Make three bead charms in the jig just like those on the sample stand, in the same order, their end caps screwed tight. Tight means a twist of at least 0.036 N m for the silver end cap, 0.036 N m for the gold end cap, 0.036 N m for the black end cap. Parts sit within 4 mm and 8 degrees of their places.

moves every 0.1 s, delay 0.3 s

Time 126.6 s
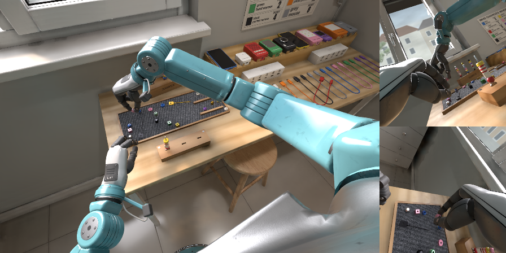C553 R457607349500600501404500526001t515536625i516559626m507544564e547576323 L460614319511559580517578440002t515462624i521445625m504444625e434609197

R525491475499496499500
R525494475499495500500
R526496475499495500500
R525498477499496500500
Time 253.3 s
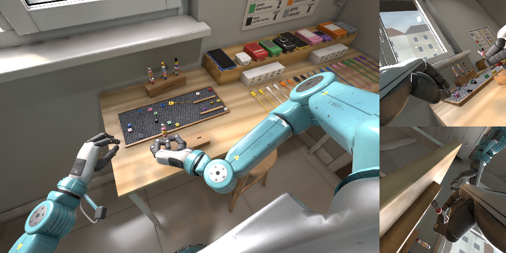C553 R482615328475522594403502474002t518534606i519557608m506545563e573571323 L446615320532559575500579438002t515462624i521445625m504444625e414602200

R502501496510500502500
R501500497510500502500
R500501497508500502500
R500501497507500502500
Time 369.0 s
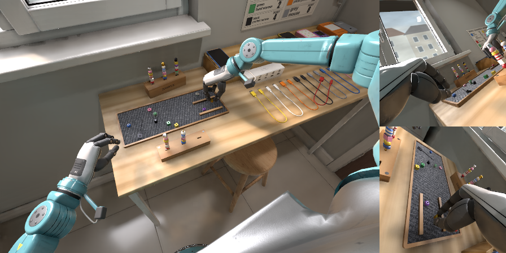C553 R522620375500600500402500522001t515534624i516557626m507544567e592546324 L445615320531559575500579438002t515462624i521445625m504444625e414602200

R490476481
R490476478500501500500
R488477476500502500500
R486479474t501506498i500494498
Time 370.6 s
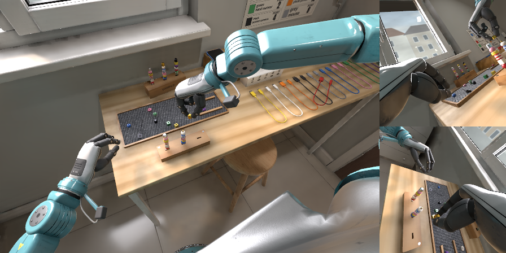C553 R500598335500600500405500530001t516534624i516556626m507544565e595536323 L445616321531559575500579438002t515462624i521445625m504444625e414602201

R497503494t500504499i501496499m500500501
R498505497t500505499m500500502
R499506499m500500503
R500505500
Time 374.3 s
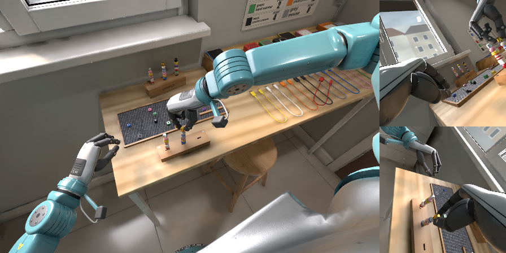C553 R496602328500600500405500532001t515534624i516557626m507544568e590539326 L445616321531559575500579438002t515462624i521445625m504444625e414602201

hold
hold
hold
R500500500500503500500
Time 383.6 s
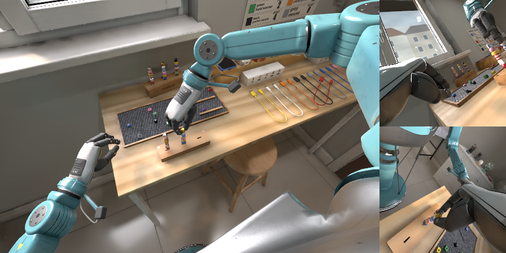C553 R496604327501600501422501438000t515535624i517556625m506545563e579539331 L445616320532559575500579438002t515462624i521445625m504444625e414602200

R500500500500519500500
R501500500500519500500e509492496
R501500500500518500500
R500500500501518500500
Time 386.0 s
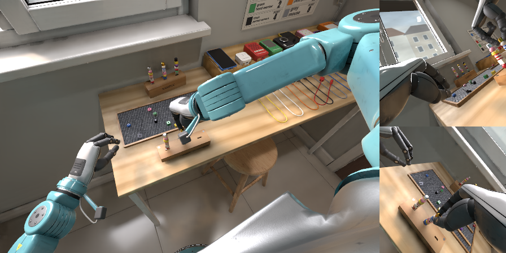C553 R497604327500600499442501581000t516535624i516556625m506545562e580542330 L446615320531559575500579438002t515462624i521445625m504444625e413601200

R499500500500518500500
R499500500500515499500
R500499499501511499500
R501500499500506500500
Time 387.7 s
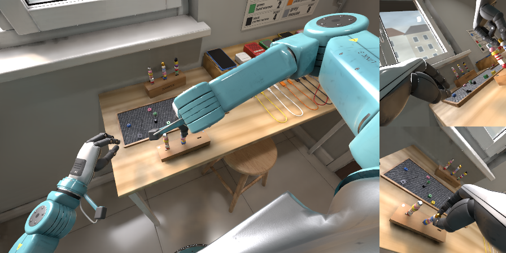C553 R497604327501600499479501598004t516533625i516558626m506545562e567545333 L446615320531559575500579438002t515462624i521445625m504444625e414602200

Rm500500504
hold
Rm500500502
R500499500500498500500
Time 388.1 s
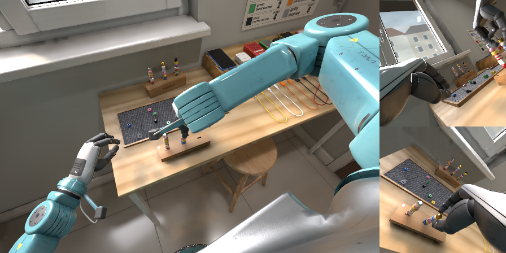C553 R497604327501600499479501598011t516528625i515565626m506544567e567545333 L446615320531559575500579438002t515462624i521445625m504444625e414602200

R500499500500493500500m500500502
R499499500500486500500m500500502
R500500500500480500500m500500502
R500500500499474500500m500500502
R501500501499470500500m500500502
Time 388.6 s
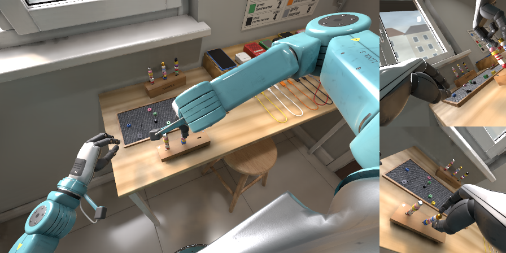C553 R496604327501600499475501597012t516528625i515566626m507543571e569544333 L446615320532559575500579438002t515462624i521445625m504444625e414602200

R500499501499467501500e531489491
R500500500500467501500
R500500500500467501500
R500500500499467500500
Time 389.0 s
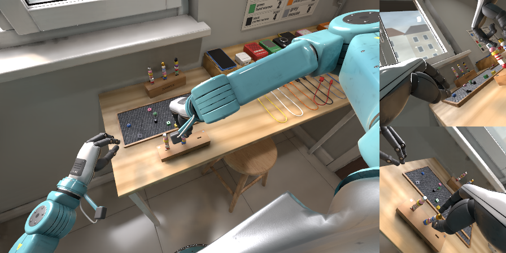C553 R496604327502600499443502582012t516528625i515566626m507543573e579542331 L446615320532559575500579438002t515462624i521445625m504444625e414602200

R500500500499467500500
R500501500499467500500e504487498
R500500501499466501500
R499499501500466501500
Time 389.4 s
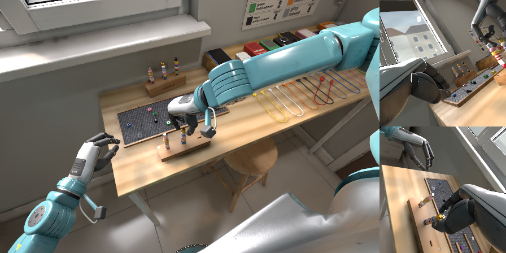C553 R497604327502600499411502546012t516528625i515566626m507543574e588538327 L446615320532559575500579438002t515462624i521445625m504444625e413601200

R499500500500467500500
R500501500500467500500
R500500499499466500500
R500500499499466501500
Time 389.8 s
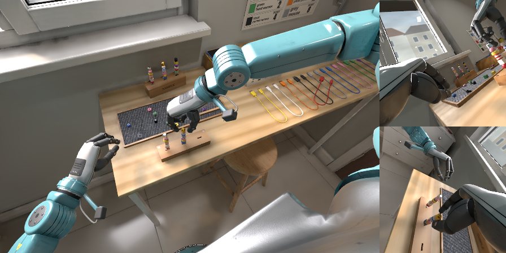C553 R496604328501600499400501500012t516528625i515566626m507543574e588534327 L446615320531559575500579438002t515462624i521445625m504444625e413602200

R499500499499466501500
R499500499500466500500
R499499499500466500500t500502500i500498500e473503508
R500500500500467500500
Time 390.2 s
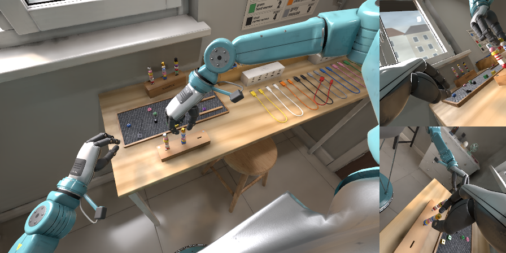C553 R496604328502600500408501460012t516528625i515566626m507543574e583536329 L446615320531559575500579438002t515462624i521445625m504444625e413601200

R500500500500469500500
R501501500500471500500
R500500500500476500500
R500500500500482499500
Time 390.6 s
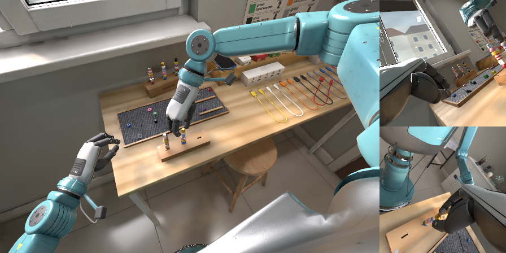C553 R496604327501600500442500418010t516529625i515564626m507543574e573539333 L446615320531559575500579438002t515462624i521445625m504444625e414602200

R500500500500489499500
hold
hold
Rt499503500i500496500
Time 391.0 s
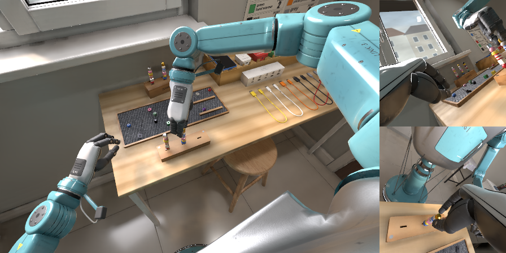C553 R496604327501600499472500404009t516530625i515564626m507543574e564541334 L446616320531559575500579438002t515462624i521445625m504444625e414602200

R500500501t499505500i500494500
Rt500505500i501493500e500496500
Rt500505500
Rt501504499i501495499
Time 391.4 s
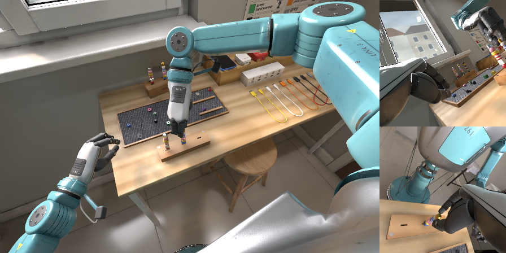C553 R496604327501600499478500402008t516530625i515563626m507543574e563541334 L445616320531559575500579438002t515462624i521445625m504444625e414602201

R501500500t501507498i501493497m500500497
Rt501506498
R500500500500503500500t500508498i501492498m500500497
R500500500500507500500i501492498m500500497
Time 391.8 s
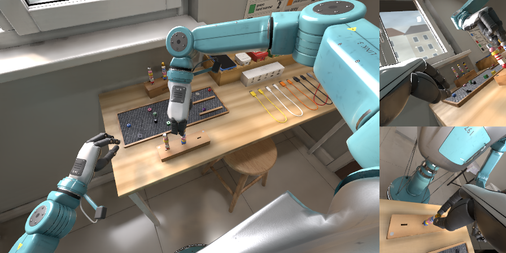C553 R496604328501600500478500402001t515534625i516558626m507543574e563540334 L445616321531559575500579438002t515462624i521445625m504444625e414602201

R500500500500513500500m500500497
R500500500500517500500m500500497
R500500500500519501500t501507498m500500497
R500500500500519501500i501493498m500500497
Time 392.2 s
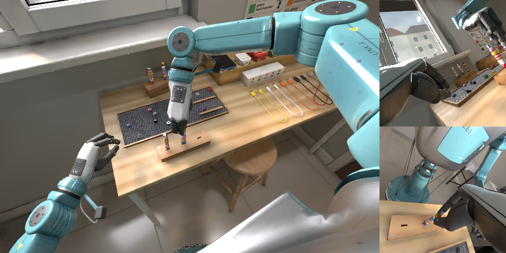C553 R496604328502600499473500404000t515535625i516557626m507543570e564540334 L445616320532559575500579438002t515462624i521445625m504444625e414602201

R500500500500519500500t501506498i501494498m500501498e517496497
R500500500500519500500
R500499500500519500500
R500499500500519501500t502508498i501493498
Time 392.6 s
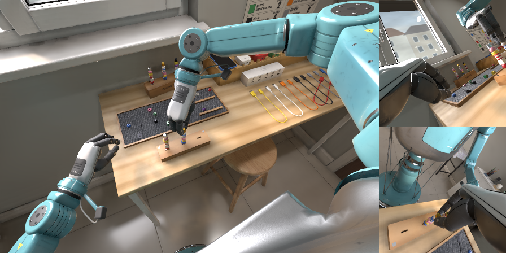C553 R496604328501600499450500414000t515535625i516557626m507544567e571540333 L445616320532559575500579438002t515462624i521445625m504444625e414602200

R500500500500519501500t502510497i501491497
R500501500500519500500m500500498
R500500500499519500500e512494496
R500500500500519500500
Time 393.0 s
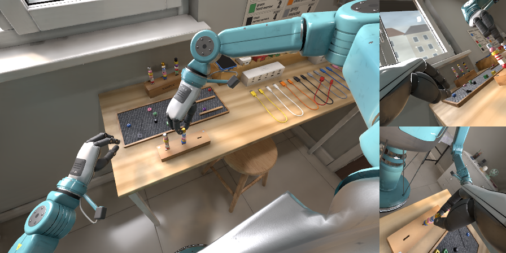C553 R496604327501600499428500431001t515535624i516557626m507544566e578538331 L446615320532559575500579438002t515462624i521445625m504444625e413601200

R500501501500519500500
R500501500500519500500i502490497m500500499
R500500500500519500500
R500500500500519500500
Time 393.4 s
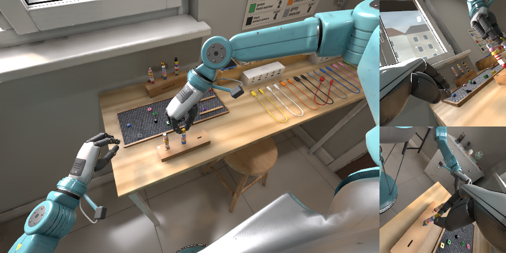C553 R496604327501600499412500453000t515536624i516556626m507545564e583536329 L446615320532559575500579438002t515462624i521445625m504444625e413601200

R500500500500519500500t501506499i500494498
R501500499500519500500t501504499i500496498m500500502e505493497
R501500499500519500500m500500503
R501500500500519500500m500499503
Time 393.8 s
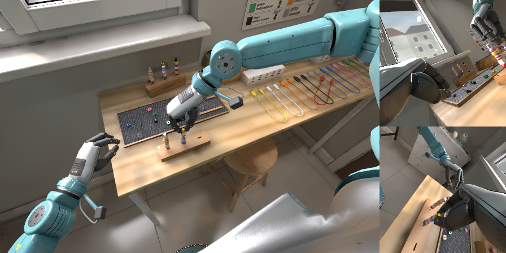C553 R496604328500600499402500479000t515536624i517556626m507545563e587534328 L446615320532559575500579438002t515462624i521445625m504444625e413601200

R500500500500519500500m500499502
R500500500500519500500
R499500500500516501500
R499499500500512501500
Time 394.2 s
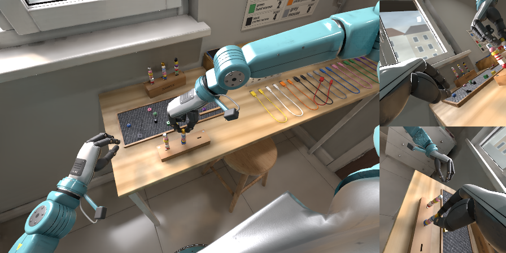C553 R496604328500600499400500506000t515535624i516557625m507544566e589533327 L446615320532559575500579438002t515462624i521445625m504444625e414602201

R499500500500507500500
hold
R500500500
hold
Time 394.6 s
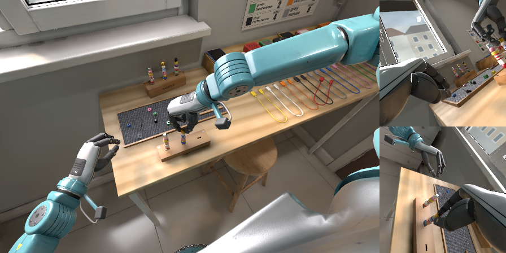C553 R496604327499600499404499528000t515535624i516557625m507544567e590535327 L446615320532559575500579438002t515462624i521445625m504444625e413602200

hold
hold
R500500500500503500500
R500500500500507500500
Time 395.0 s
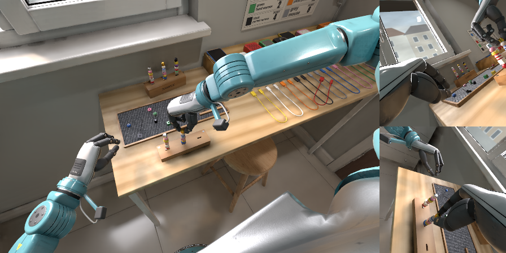C553 R496604328499600499405500530000t515535624i516557625m507544567e589536327 L446615320531559575500579438002t515462624i521445625m504444625e413602200

R501500500500512500500
R500500500500516500500
R500500500500518500500
R500500499500518500500e493502503
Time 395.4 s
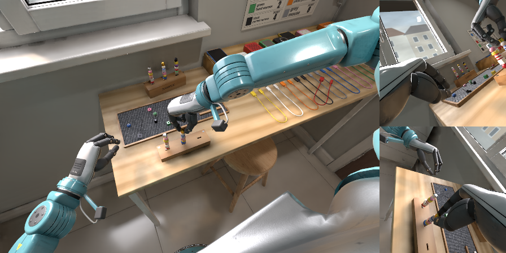C553 R496604328499600499406500535000t515535624i516557625m507544567e589536327 L446615320531559575500579438002t515462624i521445625m504444625e413602200

R501499500500518501500
R501499500500518501500
R500501500500518500500
R499500500501518499500
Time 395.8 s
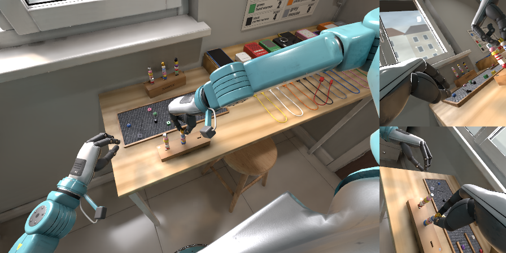C553 R496604328499600499417500556000t515535624i516557625m507544567e587538327 L446615320531559575500578438002t515462624i521445625m504444625e414601200

R500500500501518499500
R500500501500518500500e483503507
R500501500500518500500
R500500500500518500500
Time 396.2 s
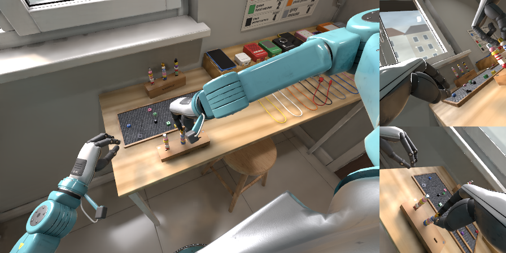C553 R493607328498600499434499575000t515535624i516557625m507544567e579543331 L442618320530559575501579438002t515462624i521445625m504444625e413604200

R500499499500518500500t502506499m500500501
R501500499500517500500
R500500500500515499500
R500500501500511499500
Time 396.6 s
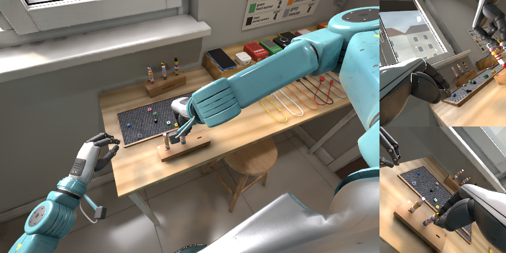C553 R497604328498600500457499590000t515535624i516557625m507544567e576542332 L446615320531559575500579438002t515462624i521445625m504444625e413601200

R500500500500506500500
hold
Rt500505498i501495499
hold
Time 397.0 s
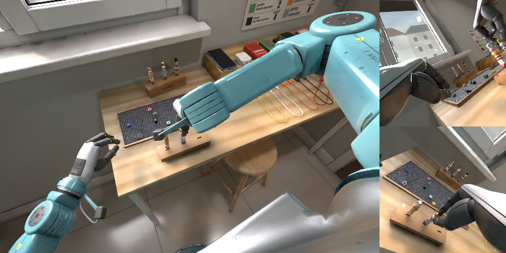C553 R497604327498600500475500597000t516536625i516557625m507544568e569544333 L446615320531559575500579438002t515462624i521445625m504444625e413602200

hold
Rt500502499i500497499
Rt500500501i500500499
Rt501499501i500501500
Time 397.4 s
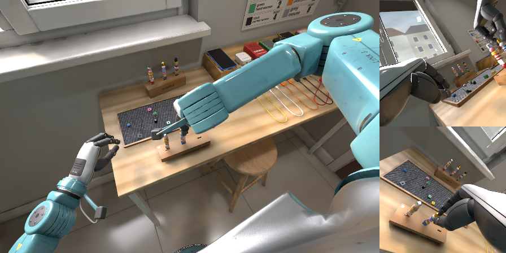C553 R497604328498600500479499598000t516536624i516557626m507544568e569544333 L446615320531559575500579438002t515462624i521445625m504444625e413602200

Rt501499500i500502500
Rt500498499i499503500
Rt500497500i499503500
Rt499494500i499507500m500500502
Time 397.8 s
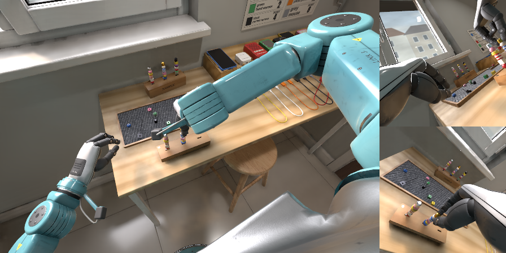C553 R497604327498600500478499598001t516534625i516558626m507544568e569544333 L446615320532559575500579438002t515462624i521445625m504444625e413602200

Rm500499503
Rm499500505
Rm499499503
Rm500500502
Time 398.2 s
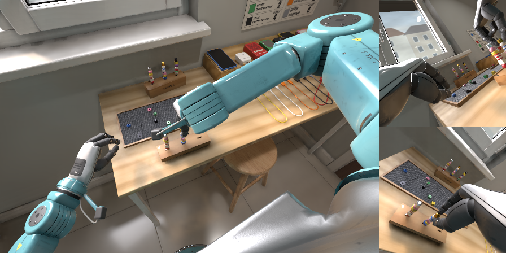C553 R497604327498600500478499598007t516531625i515562626m507544568e569544333 L446615320532559575500579438002t515462624i521445625m504444625e413602200

Rm500501502
R499500500500498500500e500496500
R498500500500493500500
R498500500501486500500
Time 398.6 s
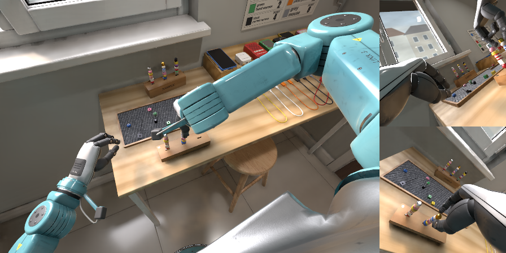C553 R497604328498600500478499598011t515528625i515566626m506543573e569544333 L446615320532559575500579438002t515462624i521445625m504444625e413602200

R500501500501480500500
R501500500500474500500
R500500500500470500500e530490492
R500500500500467500500
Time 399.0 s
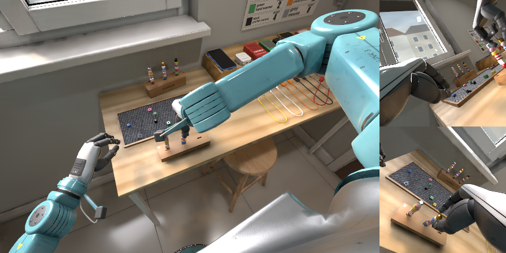C553 R496604328498600500469499595012t515528625i515566626m506544574e571543333 L446616320532559575500579438002t515462624i521445625m504444625e414602201

R500500500500467500500
R501499500500467500500
R501500499500467500500
R501500500500467500500e511487495
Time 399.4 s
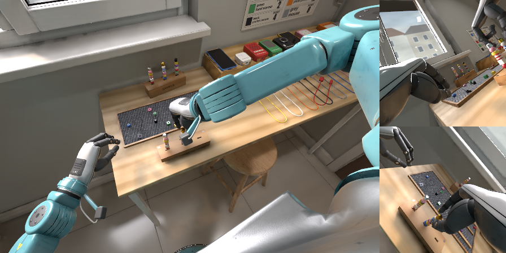C553 R496605328499600500433499574012t515528625i515566626m506544574e582540330 L445616320532559575500579438002t515462624i521445625m504444625e414602200

R500500500500467500500
R500499501501466501500
R499499501501466500500
R499499501501467500500
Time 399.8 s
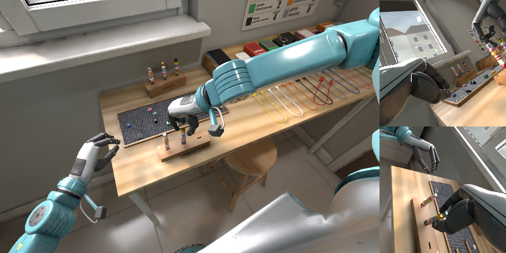C553 R497605327499600500406499535012t515528625i515566626m506544574e589536327 L445616320532559575500579438002t515462624i521445625m504444625e414602201

R500500500500467500500
R500500499500466500500
R500501499500466500500
R500501499500466500500
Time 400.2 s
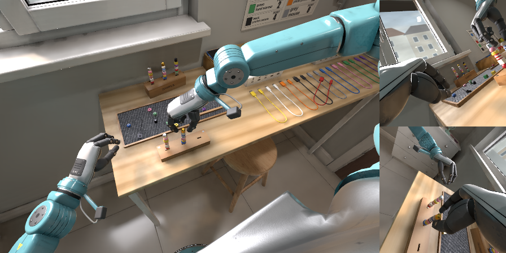C553 R496604328499600501401499489012t515528625i515566626m506544574e587532327 L445616320531559575500579438002t515462624i521445625m504444625e414602200

R500500499500466500500e477506508
R499500500501466500500t500503499i500497499
R499500500501467500500t500507498i501493498m500500498
R500501500501468499500t500502500i500498500m500499500
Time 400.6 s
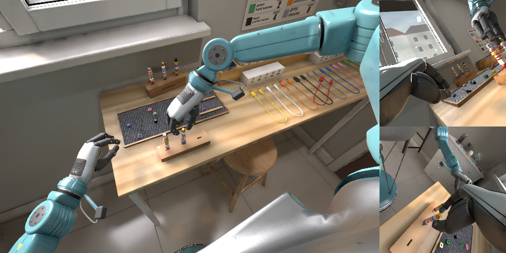C553 R496605328499600500417499444012t515528625i515566626m506544574e582536330 L445616320531559575500579438002t515462624i521445625m504444625e414602200

R500500500501471499500t500504499i500496499m500500499e473501506
R500500500500476500500t501506499i501494499m500500497
R500500500500483500500t500498501i500501501m500500501
R500501500500489500500i499504501
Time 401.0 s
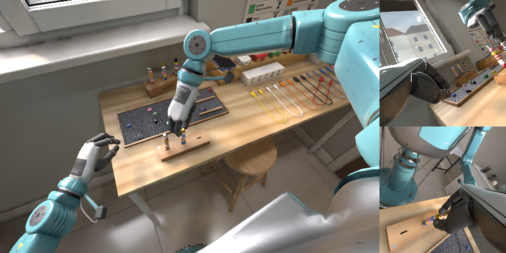C553 R493606328498600501454500411005t515532624i516562624m506544573e568540335 L442617320530559575501579438002t515462624i521445625m504444625e413603200

Rt499494501i499505501
Rt500497500i500502500
Rt500499500
hold
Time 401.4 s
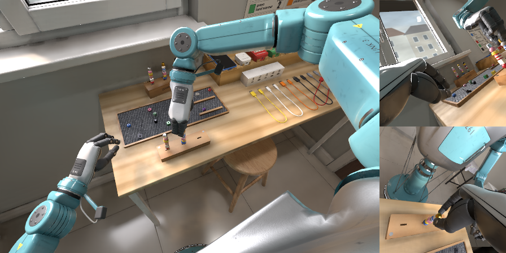C553 R496605327498600500476500403004t516533624i516561625m506543573e564538334 L445616320531559575500579438002t515462624i521445625m504444625e414602200

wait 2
R501500499t500504500i500498500
Rt500506500i500496500
Ri500496500
Rt500505500i500495500
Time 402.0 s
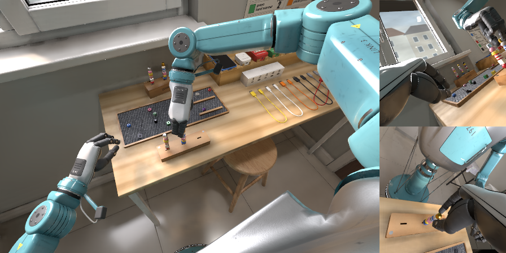C553 R496605328498600500478500402009t515530625i516564625m506543574e564538334 L445616321531559575500579438002t515462624i521445625m504444625e414602201

Ri500495500
Rt500504499i500497499m500500499
Rt501508497i501494497m500500497
Rt501509497i501493497
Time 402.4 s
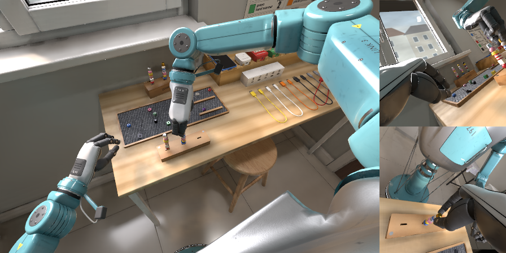C553 R496605327498600500478500402001t515535625i516560626m506543574e564538334 L445616321532559575500579438002t515462624i521445625m504444625e414602201

Rt501509497i502491497m500500497
R500499500500503500500m500500497
R500499500500507500500m500500497
R500499500500512500500m500500497
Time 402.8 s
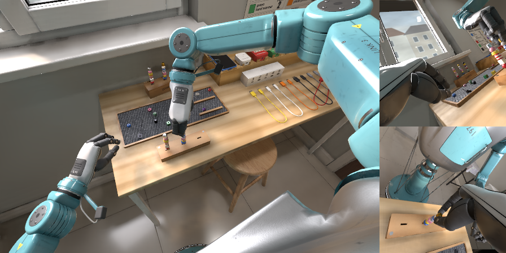C553 R496605327498600500478500402000t515537624i516559625m506544572e564538334 L445616321532559575500579438002t515462624i521445625m504444625e414602201

R500500500500516500500e514496498
R500500500500518500500m500500497
R500500500500518500500
R500499500500518500500m500500497
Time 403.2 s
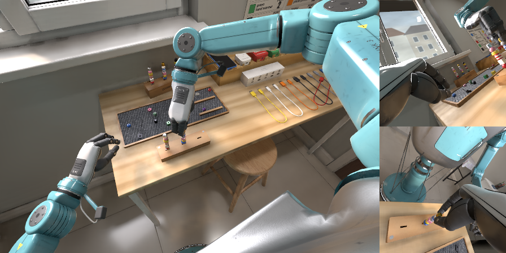C553 R496605327498600500466500406000t515537624i517558625m507544568e567538334 L445616321532559575500579438002t515462624i521445625m504444625e414602200

R501499500500518500500
R501499500500518500500
R500500500500518500500m500501498
R500500500500518500500e513494496
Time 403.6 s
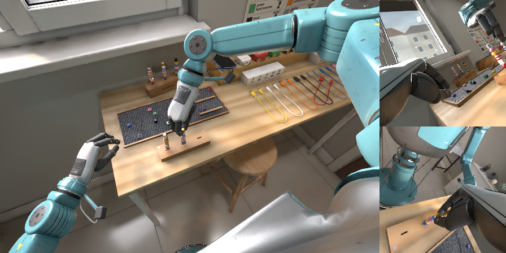C553 R496604327499600501443500418000t515537624i517558625m507544565e573537333 L445616320532559575500579438002t515462624i521445625m504444625e414602200

R500500500500518500500
R500499500500518501500
R499499500500518501500
R500500500501518500500
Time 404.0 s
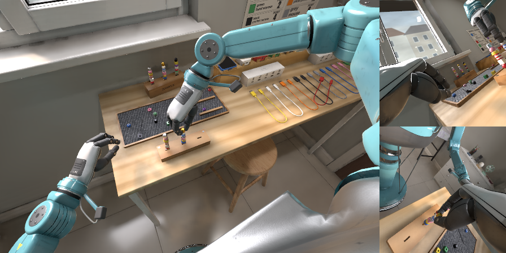C553 R496604327499600501424500435000t515537624i517558625m507545563e579536331 L446616320532559575500579438002t515462624i521445625m504444625e414602200

R500500500501517500500
R500500500500515500500e506492497
R500500500499511500500
R500500499500506500500
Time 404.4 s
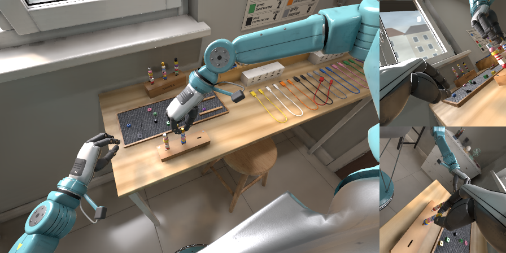C553 R496604327499600502410500457000t515537624i517558625m507545563e584534329 L445615320532559575500579438002t515462624i521445625m504444625e414602200

hold
hold
hold
R500500500500503500500
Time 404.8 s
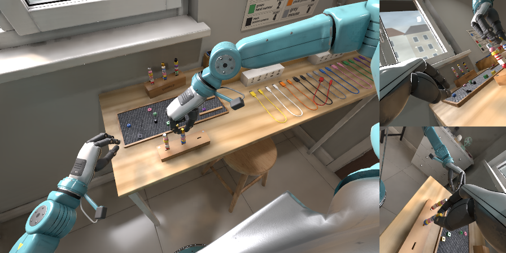C553 R496604327500600502405500470000t515537624i517558625m507545563e585532329 L445616321531559575500579438002t515462624i521445625m504444625e414602201

R500500500500506500500
R500500500500511500500
R500501500500514500500t502509498i500492498
R500501500500516500500
